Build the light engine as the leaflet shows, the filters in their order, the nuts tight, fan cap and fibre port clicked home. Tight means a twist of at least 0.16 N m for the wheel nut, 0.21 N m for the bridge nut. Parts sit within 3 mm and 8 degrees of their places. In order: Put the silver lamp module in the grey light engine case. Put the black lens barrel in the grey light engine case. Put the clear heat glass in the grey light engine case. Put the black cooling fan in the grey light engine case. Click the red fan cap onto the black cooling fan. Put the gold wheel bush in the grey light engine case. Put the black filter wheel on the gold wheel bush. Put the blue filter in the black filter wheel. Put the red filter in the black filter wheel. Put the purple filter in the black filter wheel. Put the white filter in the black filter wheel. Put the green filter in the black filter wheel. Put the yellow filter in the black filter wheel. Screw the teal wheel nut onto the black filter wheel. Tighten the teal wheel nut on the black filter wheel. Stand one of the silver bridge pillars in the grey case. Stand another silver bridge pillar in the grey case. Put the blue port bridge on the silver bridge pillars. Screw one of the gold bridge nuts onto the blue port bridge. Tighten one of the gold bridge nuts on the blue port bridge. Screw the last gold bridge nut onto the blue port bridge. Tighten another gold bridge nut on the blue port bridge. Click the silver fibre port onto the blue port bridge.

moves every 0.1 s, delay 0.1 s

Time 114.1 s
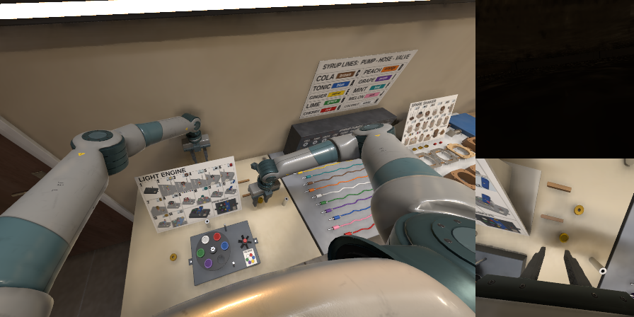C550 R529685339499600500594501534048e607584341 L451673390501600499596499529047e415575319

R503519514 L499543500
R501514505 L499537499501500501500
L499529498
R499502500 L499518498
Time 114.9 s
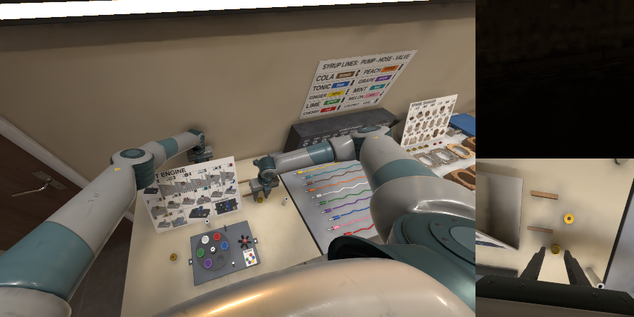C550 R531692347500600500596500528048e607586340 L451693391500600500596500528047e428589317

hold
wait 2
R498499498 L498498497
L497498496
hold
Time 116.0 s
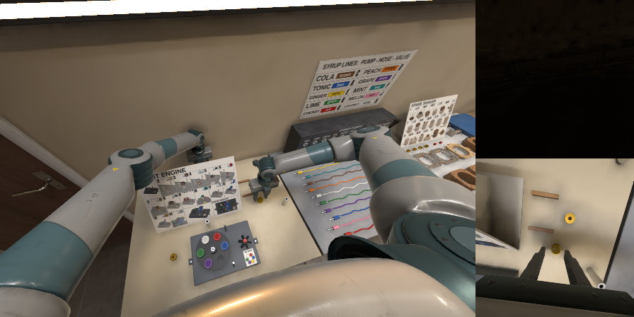C550 R530692346500600500596500528048e607587341 L450693391500600500596500528047e427588317

R502516500
R501516499
R501512498
R500507498
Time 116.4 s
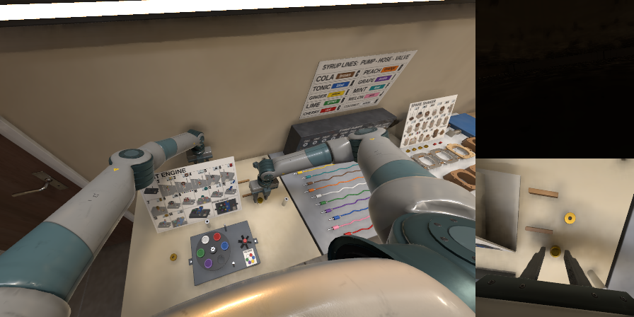C550 R531697347500600500596500528048e605588340 L450693391500600500596500528047e427589317

hold
hold
hold
R499499499500500499474
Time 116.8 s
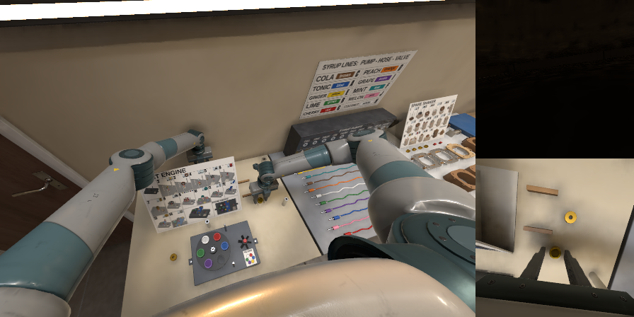C550 R531699346500600500596500528048e605589340 L450693391500600500596500528047e427589317

hold
hold
hold
R500495499
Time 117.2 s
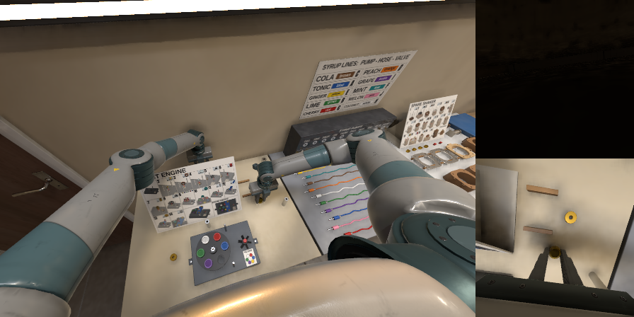C550 R531699346500600500596500528029e605589340 L450693391500600500596500528047e427589317

R500487499500500500490
R496479494
R490472485
R483469471
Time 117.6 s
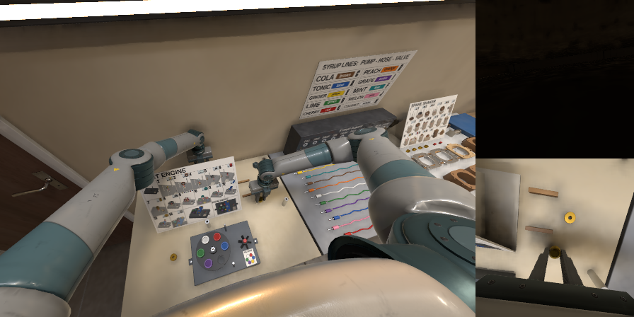C550 R531695346500600500596500528028e605588341 L450693391500600500596500528047e427589317

R476468459
R471468451500500500500
R467469448
R465471447
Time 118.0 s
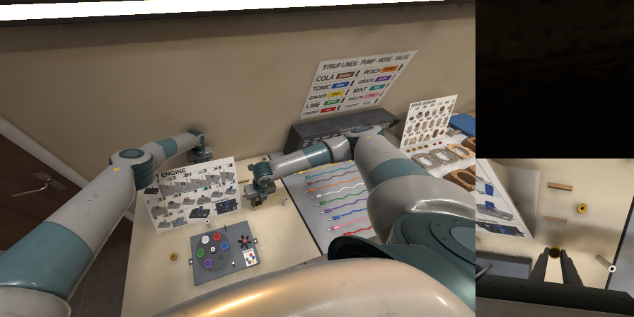C550 R523685334500600500596500528028e603587342 L450693391500600500596500528047e427589317

R463473446 L500498498
R463476444
R462479442
R462481441e440521507
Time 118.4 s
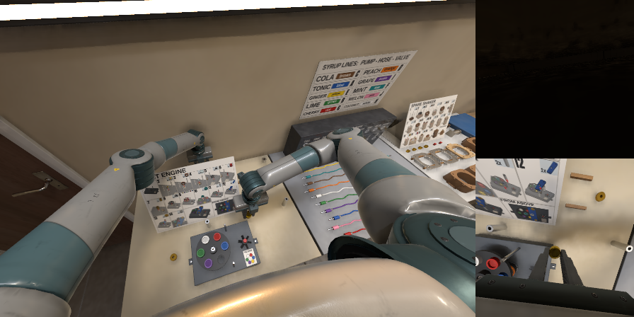C550 R512676317500600500596500528028e591592345 L451693391500600500596500528047e427589317

R462481441
R462481441
R463482440
R463484441
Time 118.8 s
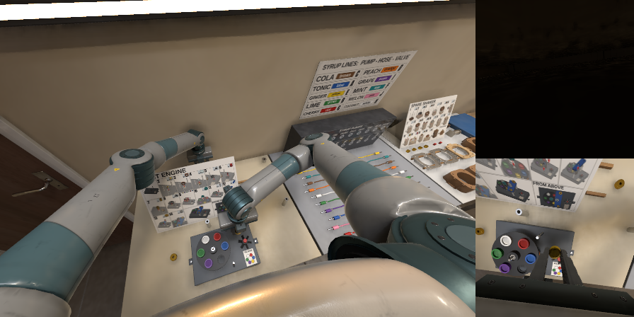C550 R500671298500600500596500528028e571599347 L451693391500600500596500528047e428589317

R463485444
R467493451
R474504460
R483514472
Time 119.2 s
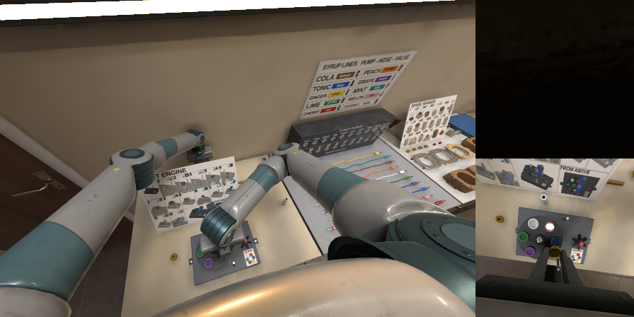C550 R489667281500600500596500528028e548607343 L451693391500600500596500528047e428589317

R491520483
R497518492
hold
R500505498
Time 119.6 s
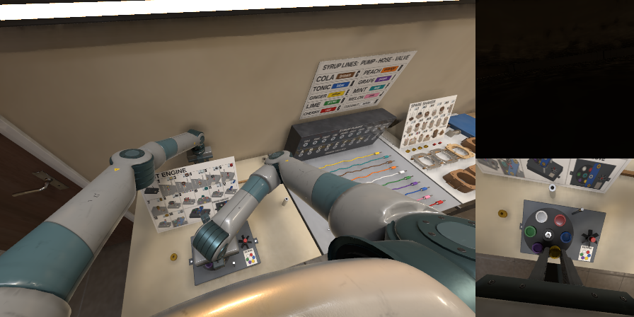C550 R486672276501600500596499528028e541613338 L451693391500600500596500528047e428589317

hold
hold
hold
R500502498 L501504498
R501504498 L502510498
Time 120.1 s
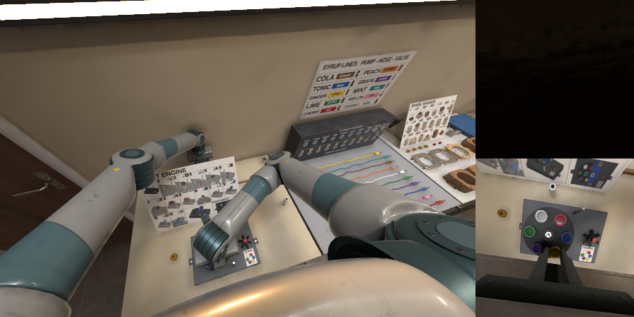C550 R486674276500600500596500528028e542613338 L451693391500600500596500528047e428589317

R501506498 L503514498
R501507499 L502514497
R500507499 L500511497
R499506499 L500506497
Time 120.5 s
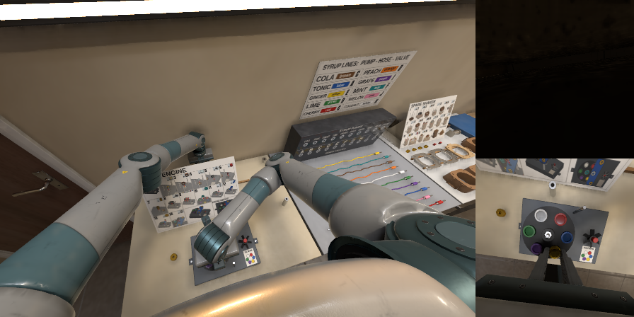C550 R486675275500600500596500528028e542614337 L451697391501600500596500528047e433592316

R499504499 L499503497
hold
hold
L500498497500500500473
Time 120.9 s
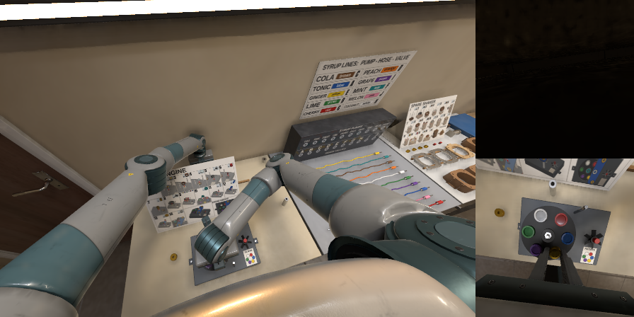C550 R486677275500600500596500528028e542615337 L451699391500600500596500528047e436594316

hold
hold
hold
hold
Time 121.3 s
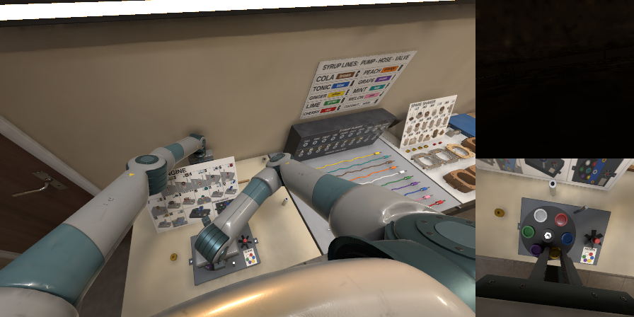C550 R486677275500600500596500528028e542615337 L451699391500600500596500528029e436594316

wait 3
L500497497
hold
L500497496
hold
hold
L500498497
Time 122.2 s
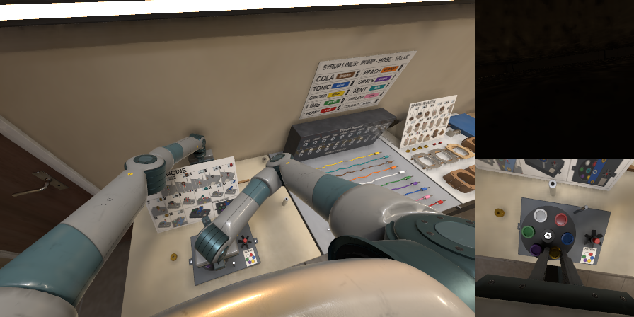C550 R486677275500600500596500528028e542615337 L451699391500600500596500528029e435593316

hold
R500500498500500500515 L500493497
R500500498500500500509 L501485497
R500495499 L500471497
R500487499 L499458496
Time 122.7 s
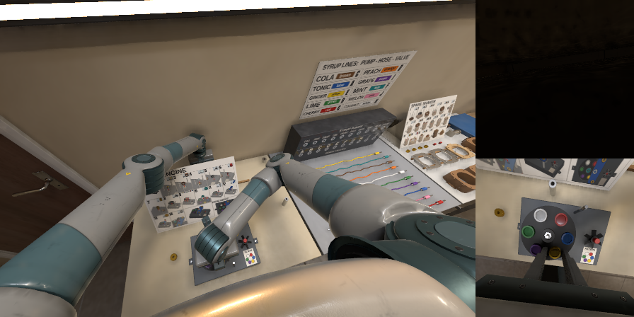C550 R485677275500600500596500528037e542615337 L451698391500600500596500528029e433592316

R504482503 L499446497
R512482509500501500500 L500440496
R524486520501502500500 L501437496
R536491530501503500500 L502436494499498499500
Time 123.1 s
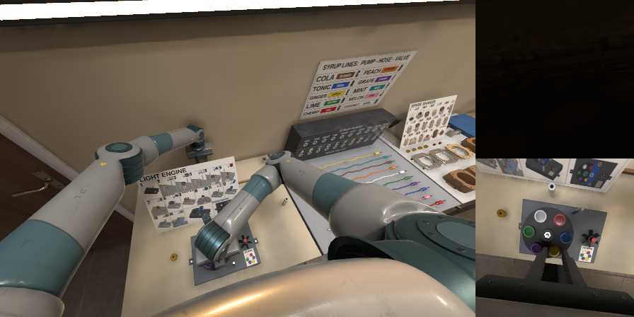C550 R487673276500600500596500528037e543613338 L451683391500600501596500528029e420582318

R546495538500503500500 L503435490499496500500
R552497543500503500500 L503434484499493500500e472455500
R554497545500503500500 L505433477500489500500e472453499
R555498545500504500500 L506434470499486500500
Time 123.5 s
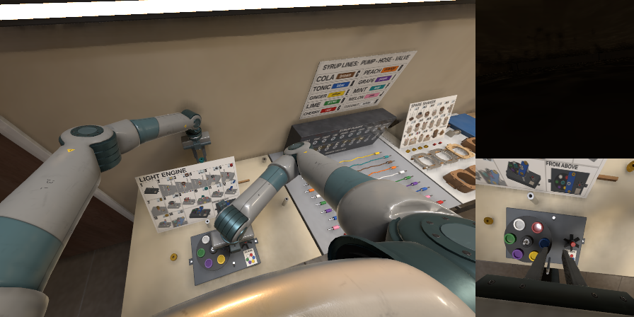C550 R499671288500600500597500525037e561606344 L452663388500600501595500532029e410568319

R555498545500504500500 L508435463499483499500
R556500545500504499500 L510436458499481499500
R556499546501504499500 L511438454499479499500
R555498546 L511442450499477500500
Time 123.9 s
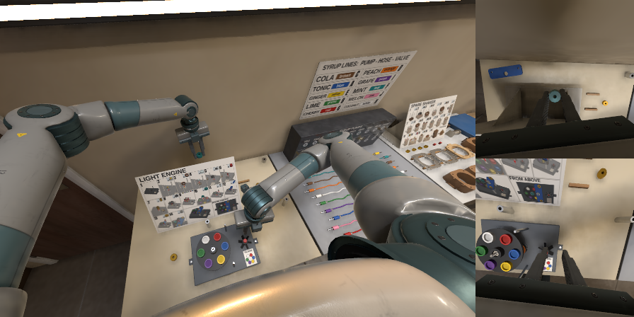C550 R517671303500600499598500521037e589594345 L454643379500600501588499547029e399553316

R555497547501503500500 L511452445499476500500
R554497546500504500500 L511466439499475500500e482471488
R555496546500504500500 L513483435499475499500e484481489
R555496546500504500500 L515500431498475499500e488492492
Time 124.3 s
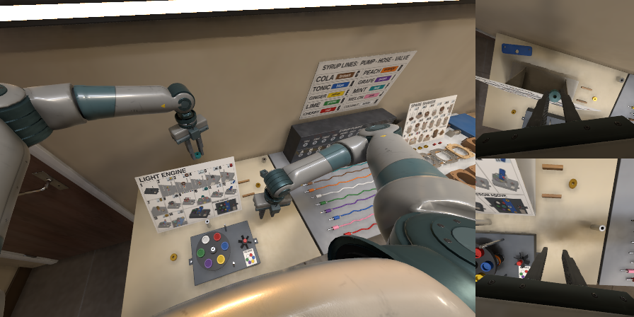C550 R532671316500600500598500518037e614582338 L457628365500600502575499566029e391540312

R554496545501504500500 L516515431498476499500e491502495
R552498544501504500500 L517526431498477499500
R546505537 L517532432499478500500
R537517529500502499500 L516536433499478500500
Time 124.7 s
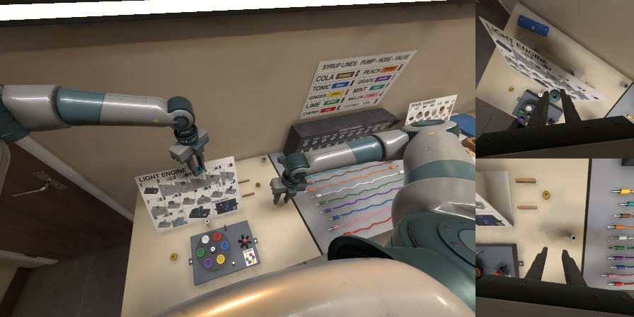C550 R552670333500600500599500513037e631571328 L463629342500600501552499585029e387538310

R525526519 L516536433500479500500
R513528510 L515537433500479499500
R505522503501501500500 L515536434500479499500e512535507
R501513500e496504503 L515535435499479499500
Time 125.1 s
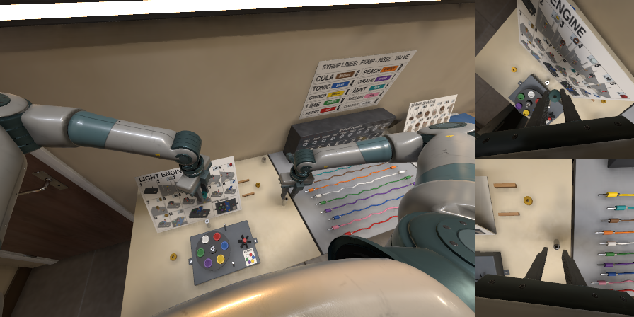C550 R561676341500600499599500511037e635570324 L468640321500600501531499595029e388546311

Re497502502 L515535435499479499500
L514535435499479500500
L512535438500480500500
L510532444500482500500
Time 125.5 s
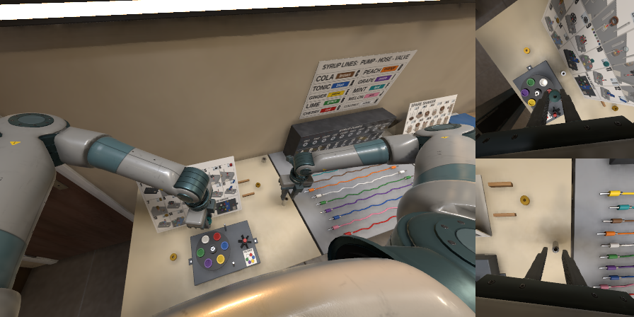C550 R562680341500600500599500511037e634571324 L473652300500600500508500600029e394560314

L507529457500486500500
L505527473500491500500
L502521486
L500513494
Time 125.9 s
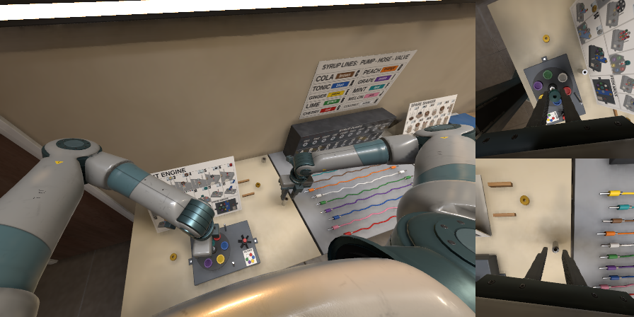C550 R562680342500600500599500511037e634571324 L476662286500600500491500600029e399577313

L499506498500499499500
hold
L499500499
hold
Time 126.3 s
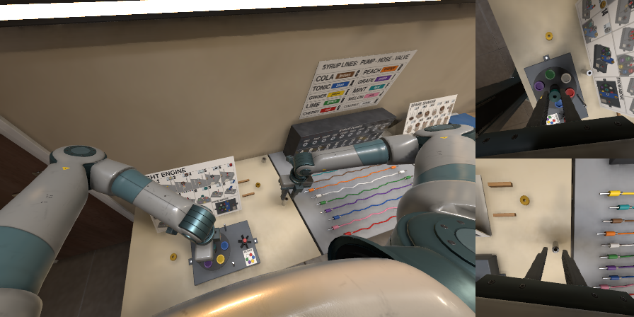C550 R562680342500600500599500511037e634571324 L476666284500600500489500599029e399580312

hold
hold
L500500500
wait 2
L499500500
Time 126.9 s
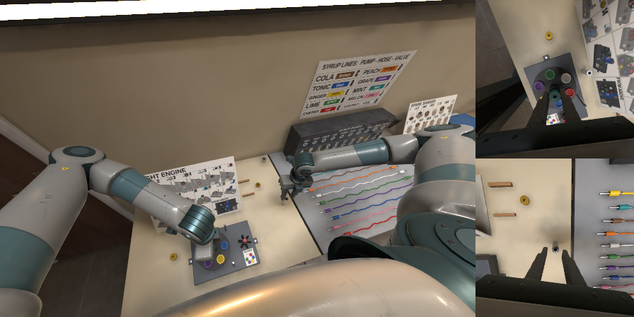C550 R562680342500600500599500511037e634571324 L476666285500600500489500599029e399580312

hold
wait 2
L499503498
L498506497
L498509497
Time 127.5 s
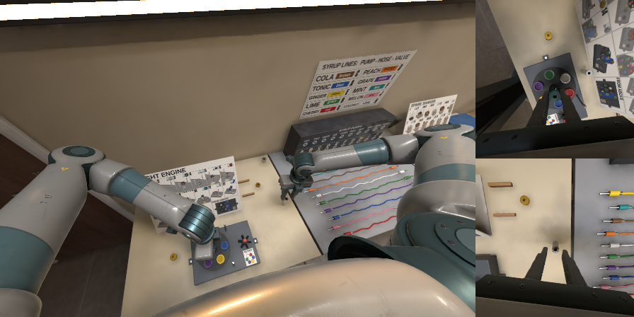C550 R562680342500600500599500511037e634571324 L476666285500600500489500599029e398580312

L498510497
L499510498
L500510498
hold
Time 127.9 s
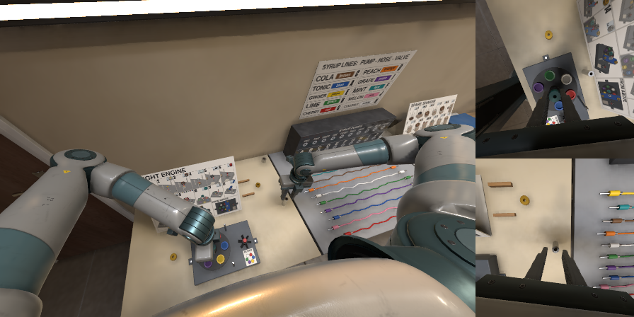C550 R562680342500600500599500511037e634571324 L476669285500600500489500599029e398583311

hold
hold
L499501499
L499502499500504500500e502496502
L499503499500522500500e508486508
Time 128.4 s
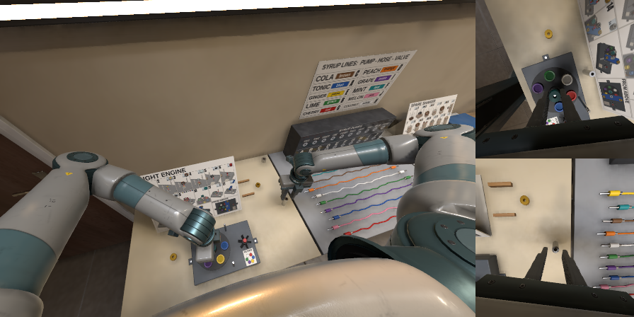C550 R562680342500600500599500511037e634572324 L476671285500600500489500599029e398584310

L499503499500542500500
L499503499500559500500e521463520
L499503499500566500500
L499502499501569500500e531457521
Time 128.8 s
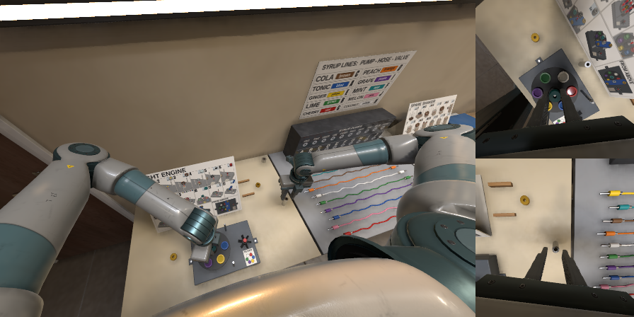C550 R562680342500600500599500511037e634572325 L476671285501600500524500597029e401577314

L499502498501570500500
L499502498501571501500e539457519
L499502498501571501500
L498502498500571501500e546455515
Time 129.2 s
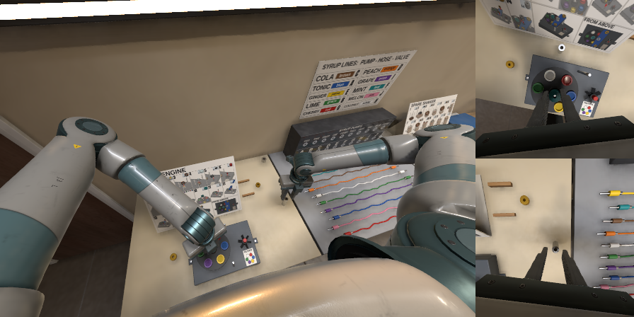C550 R562680342500600500599500511037e634571324 L476671285501600500585499553028e411563320

L498502498500571500500e551454512
L498501498500570500500e545462508
L498501498500569501500e531476505
L498501498500568501500e518489502
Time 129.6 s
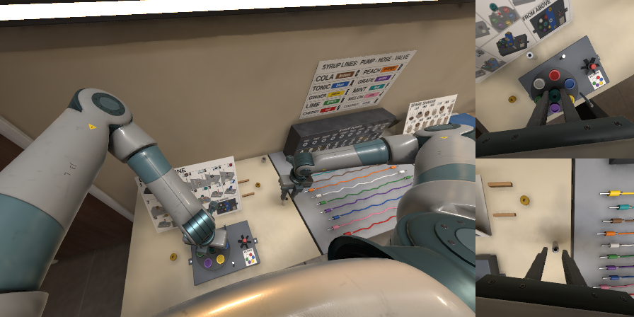C550 R562680342500600500599500511037e634572324 L476671285501600500598499478028e425549325

L497501498500567500500e504498500
L497501498500567500490e500500500
R499499498 L497501498501567500500e500501500
L497501498501568500500e502500500
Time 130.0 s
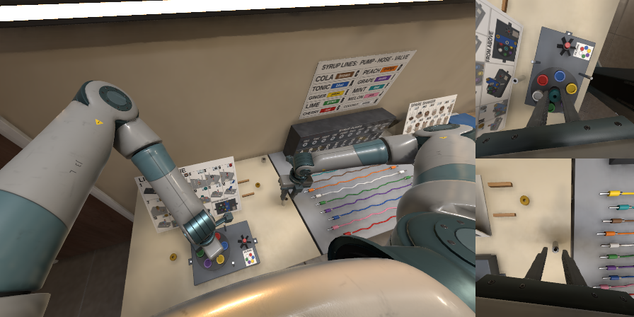C550 R561680342500600500599500511037e634572324 L476672285501600499557499418028e428547325

L497501498500568500500e511492501
L497501499500568501500
L497501499500569501500e532481501
L497501499501556501500e525485501
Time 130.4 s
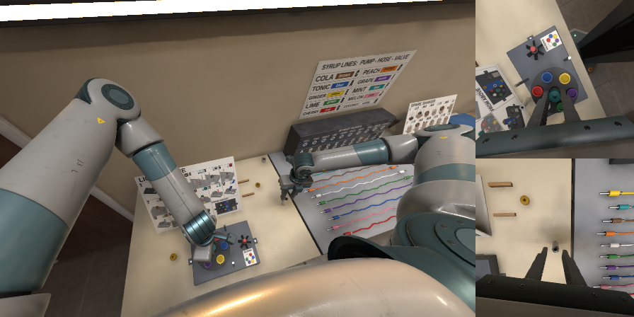C550 R562680341500600500599500511037e634572324 L476672284501600499486499401028e431545325

L497501499501536501500
hold
hold
hold
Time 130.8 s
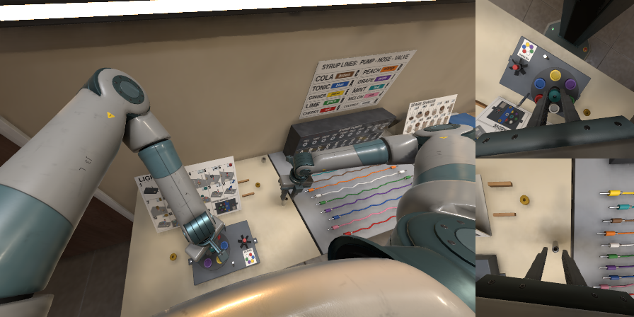C550 R561680341500600500599500511037e634572325 L476672284500600500442500419028e437541326

hold
L499499499500500500500
hold
hold
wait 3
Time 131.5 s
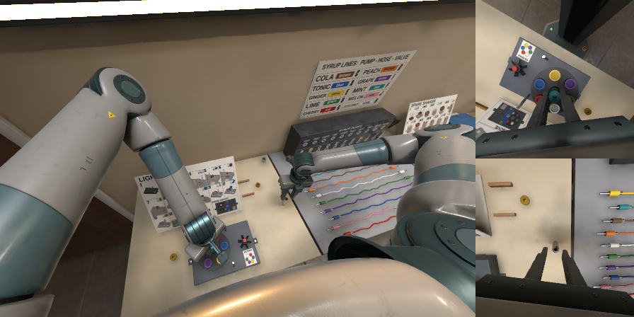C550 R562680341500600500599500511037e634572324 L476672284500600499440500420028e438541326

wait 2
L499499499500500500514
L499499499500500500509
hold
L500500498
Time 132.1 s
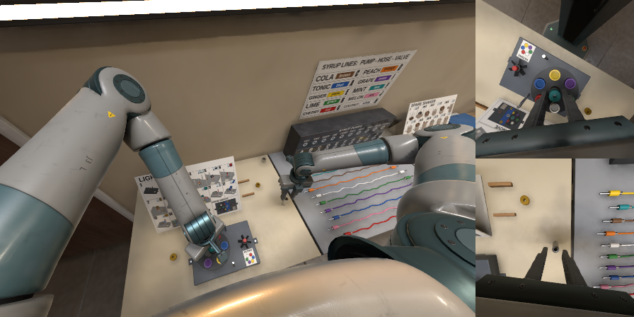C550 R562680341500600500599500511037e634572324 L476672284500600499440499420037e438541326

hold
L499500498500484500500
L498501499500462500500
L497501499500442500500
L498501499500432500500e440548491
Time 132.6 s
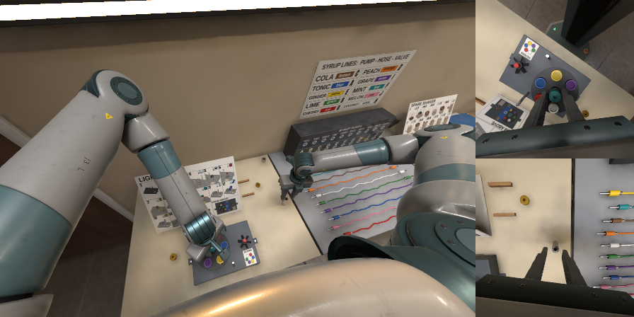C550 R562680341500600500599500511037e634572324 L476672284500600499447499415037e434543325

L498500499500428500500
L499500498500427500500
L499500498500426501500
L499500498500426501500
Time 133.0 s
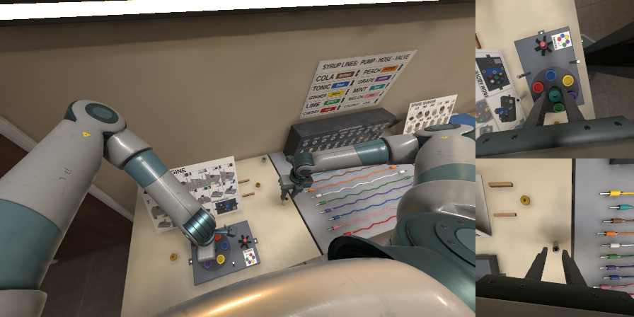C550 R562679341500600500599500511037e635571324 L477672284500600499528499404037e416559322

L499500499500426500500
L498500500501426500500e467545477
L498500500501426500500
L498500499501426500500
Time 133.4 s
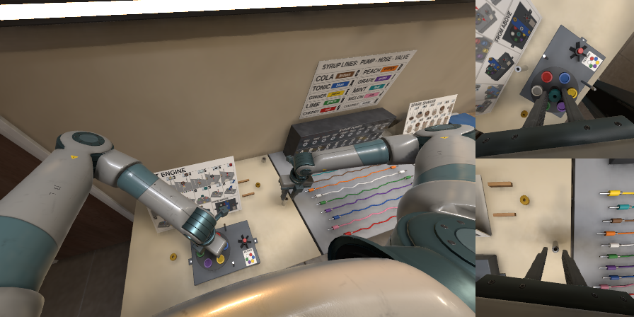C550 R562680341500600500599500511037e634571324 L476672284500600499589499455037e403574315

L499500498500426500500
L499500498500427500500e482542473
L499500499500427500500
L499500499501426500500
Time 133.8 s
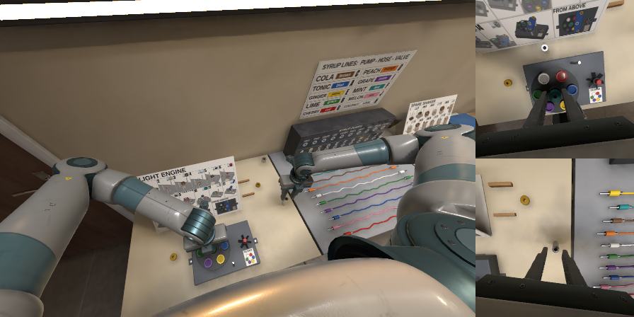C550 R562680341500600500599500511037e634571324 L476672285500600499594500535037e396589307

L499500499501426500500
L499500499501426500500
L499500499501426500500e495539470
L499499499500426500500
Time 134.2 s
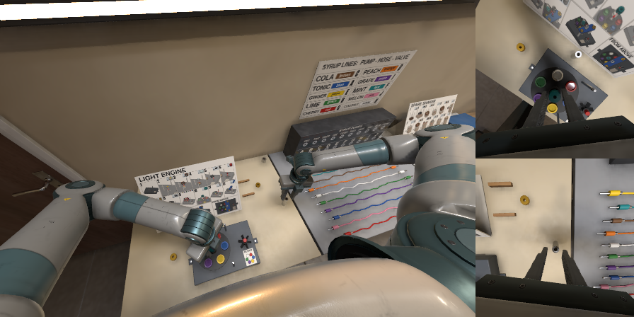C550 R562680342500600500599500511037e634571324 L476672285501600500538500592037e393603297

L499499499500426500500
L499499499500426500500
L499500498501427501500
L499500498501427501500
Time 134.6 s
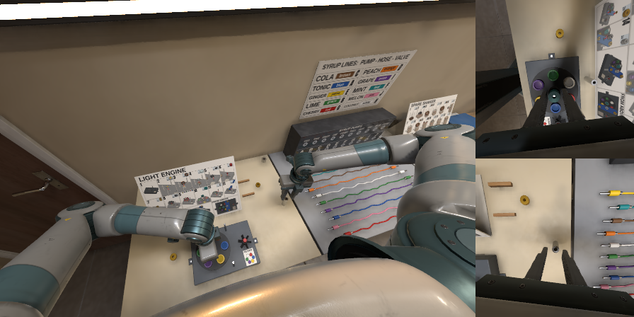C550 R562680342500600500599500511037e634571324 L476672285500600500458501591037e392615287

L500500498501427501500
L500500499501426500500
L499500498500426500500
L498500498500426500500e513525471
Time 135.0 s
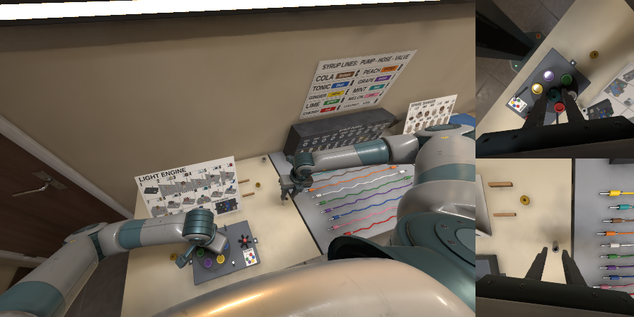C550 R562680342500600500599500511037e634571324 L476672285500600500405500532037e396628275

L499499498500426501500e509514484
L499499499501427501500e505505495
L500499499501443501500e502501500
L499500499500465500500
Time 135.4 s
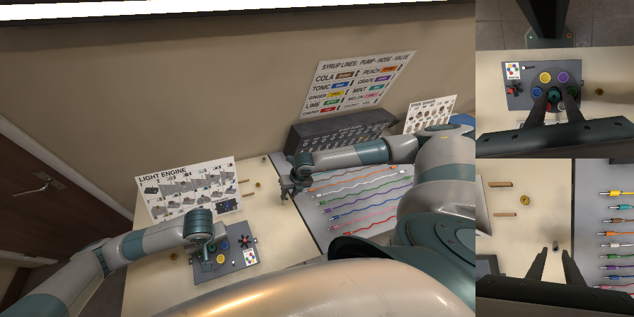C550 R562680342500600500599500511037e634571325 L476672285500600499412500452037e399634268

L499499499500484500500
L499499499500494500483
hold
hold
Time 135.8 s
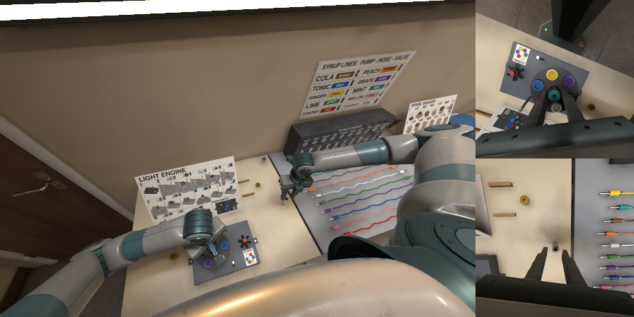C550 R562680342500600500599500511037e634572325 L476672285500600500431500428037e399635268

hold
hold
hold
hold
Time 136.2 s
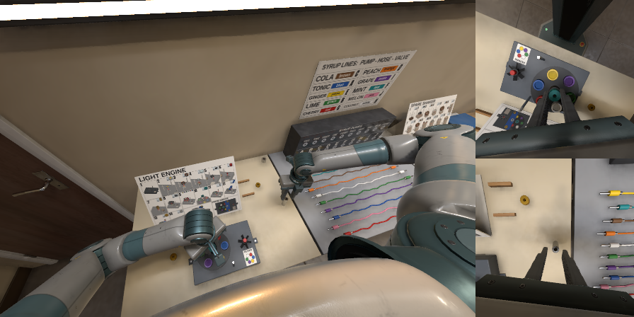C550 R562680342500600500599500511037e634572324 L476672285500600500431500427027e399635268

hold
L499500498500501500500
L499500498500516500490
L499500498500538500500
L499500498500557500500
L499500498500567500500
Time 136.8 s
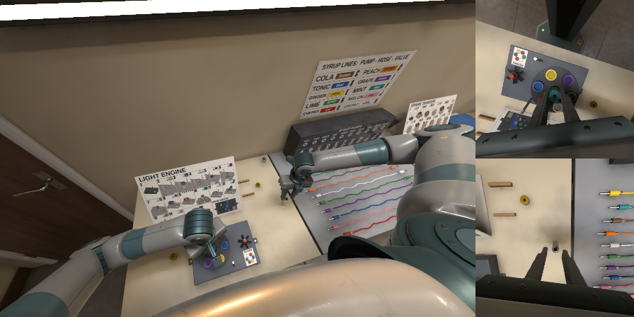C550 R562680342500600500599500511037e634572325 L476672285500600500421500438027e398633270

L499500498500571500500
L499500498500573500500e489460539
L498500498500573500500
L498500498500573500500
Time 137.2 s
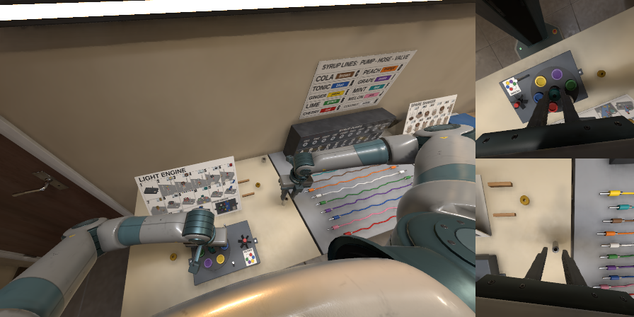C550 R562680342500600500599500511037e634572324 L476672285500600500400500509027e394622281

L498500498500573500500
L497500498500573500500e499458534
L497500499500573500500
L497500499500573500500
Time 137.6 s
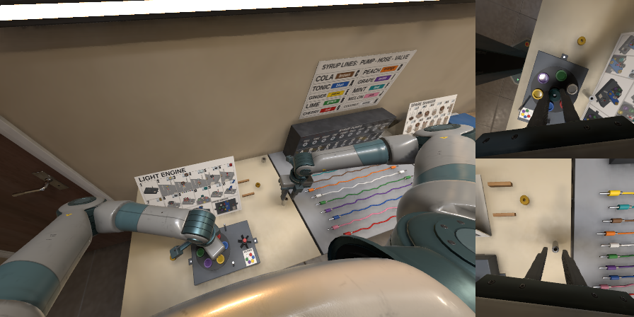C550 R562680342500600500599500511037e634572324 L477672285500600500438500578027e392609292

L497500499500573500500e506456531
L496500499500573500500
L496500499500573500500
L496500499500573501500e514455529
